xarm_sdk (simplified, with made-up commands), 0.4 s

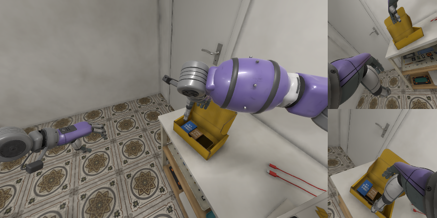R 552 -84 973, 5 5 -100, 80 -61 1, 91, tips 15 -6 124, 21 100 126, 4 100 126, -12 101 121. L 429 293 889, 21 -15 -97, -79 55 -26, 56, tips 15 -12 125, 21 -82 125, 4 -83 126, -13 -82 122. Base. Camera 172 6 1313, 74 6 -66, 8 -100 0
right.set_servo_cartesian([551.8, -84.4, 973.3, 179.4, -4.2, 52.8])
right.set_gripper_position(805)
right.move_thumb(15.0, -6.2, 124.5)
right.move_index(21.0, 99.6, 125.6)
right.move_middle(4.4, 100.0, 125.7)
right.move_ring(-12.3, 100.5, 121.4)
left.set_servo_cartesian([428.5, 292.6, 889.5, -165.1, -0.2, -125.0])
left.set_gripper_position(493)
left.move_thumb(15.2, -11.8, 124.5)
left.move_index(21.1, -82.2, 125.4)
left.move_middle(4.2, -82.7, 125.7)
left.move_ring(-12.5, -82.5, 121.7)
base.move(0.0, 0.0, 0.0)

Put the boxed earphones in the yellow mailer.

right.set_servo_cartesian([497.3, -81.1, 1056.7, 176.7, -1.0, 69.6])
right.move_thumb(15.1, -5.7, 124.5)
right.move_index(21.0, 99.0, 125.5)
right.move_middle(4.4, 100.2, 125.7)
right.move_ring(-12.2, 100.4, 121.5)
left.set_servo_cartesian([428.7, 293.0, 889.7, -165.1, -0.1, -125.0])
left.set_gripper_position(495)
left.move_thumb(15.1, -12.5, 125.0)
left.move_index(21.2, -82.0, 125.4)
left.move_middle(4.2, -82.6, 125.7)
left.move_ring(-12.5, -82.6, 121.7)
base.move(0.1, 0.0, 0.0)
